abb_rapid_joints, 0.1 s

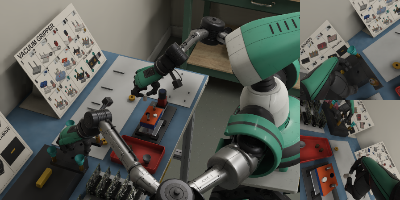R joints 100 32 -73 119 60 -91 45, 473 -6 142, 13 -21 -97, 84 55 0, 3, tips 18 33 107, 18 58 108, 6 45 63, -11 43 56, -22 42 51. L joints 111 68 -91 103 74 -68 38, 586 304 121, -1 -1 -100, -100 -1 1, 50, tips 16 -13 124, 24 -79 125, 6 -78 125, -10 -43 56, -22 -41 51. Torso joints 189. Base. Camera 28 1088 1169, 27 -70 -66, -93 -37 0
T_ROB_R: MoveAbsJ [100.0,31.9,-73.4,119.4,59.9,-90.9,45.2], vmax, fine, tool0;
T_ROB_R: g_MoveTo 3.1;
T_ROB_R: Set_thumb [17.6,33.2,106.5];
T_ROB_R: Set_index [18.2,57.7,108.4];
T_ROB_R: Set_middle [6.1,45.0,62.9];
T_ROB_R: Set_ring [-10.5,43.0,56.3];
T_ROB_R: Set_little [-22.1,42.2,51.0];
T_ROB_L: MoveAbsJ [111.3,68.1,-90.7,102.5,74.3,-67.7,38.4], vmax, fine, tool0;
T_ROB_L: g_MoveTo 50.1;
T_ROB_L: Set_thumb [15.8,-13.4,124.1];
T_ROB_L: Set_index [23.7,-78.6,125.5];
T_ROB_L: Set_middle [6.0,-78.4,125.5];
T_ROB_L: Set_ring [-10.2,-42.7,56.2];
T_ROB_L: Set_little [-21.8,-41.5,51.0];
Set_torso [188.6];
Set_base [0.0,0.0,0.0];

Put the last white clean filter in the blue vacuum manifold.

T_ROB_R: MoveAbsJ [98.4,29.8,-75.3,121.2,57.5,-91.6,48.9], vmax, fine, tool0;
T_ROB_R: g_MoveTo 0.5;
T_ROB_R: Set_thumb [18.4,41.7,102.0];
T_ROB_R: Set_index [20.3,47.7,102.3];
T_ROB_R: Set_middle [6.2,45.0,62.9];
T_ROB_R: Set_ring [-10.7,43.2,56.2];
T_ROB_R: Set_little [-21.7,42.2,50.9];
T_ROB_L: MoveAbsJ [111.4,68.1,-90.6,102.6,74.3,-67.9,38.4], vmax, fine, tool0;
T_ROB_L: g_MoveTo 35.6;
T_ROB_L: Set_thumb [17.8,-43.4,117.0];
T_ROB_L: Set_index [22.5,-64.4,123.4];
T_ROB_L: Set_middle [6.0,-61.7,120.5];
T_ROB_L: Set_ring [-10.5,-42.3,55.7];
T_ROB_L: Set_little [-21.4,-41.5,51.0];
Set_base [0.0,0.1,0.0];
